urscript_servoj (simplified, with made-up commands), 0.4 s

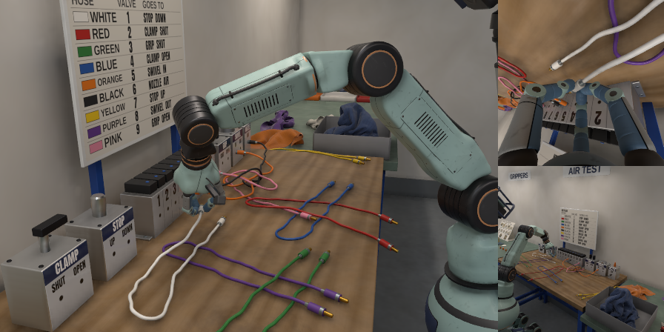R joints -27 24 74 -36 73 16, 564 134 65, 20 -43 -88, 92 38 3, 5, tips 0 -19 145, 5 5 145, -5 4 145. Torso joints 73. Base. Camera 179 999 461, 28 -91 -30, -96 -29 -1
servoj([-0.4663, 0.4253, 1.2960, -0.6261, 1.2812, 0.2735])
rq_move(246)
set_thumb([0.000, -0.019, 0.145])
set_index([0.005, 0.005, 0.145])
set_middle([-0.005, 0.004, 0.145])
set_torso([0.073])
set_base([0.000, 0.000, 0.0000])

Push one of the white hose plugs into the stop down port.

servoj([-0.5512, 0.3473, 1.3991, -0.6270, 1.0426, -0.1871])
rq_move(201)
set_thumb([0.000, 0.008, 0.128])
set_index([-0.026, -0.015, 0.114])
set_middle([0.026, -0.015, 0.114])
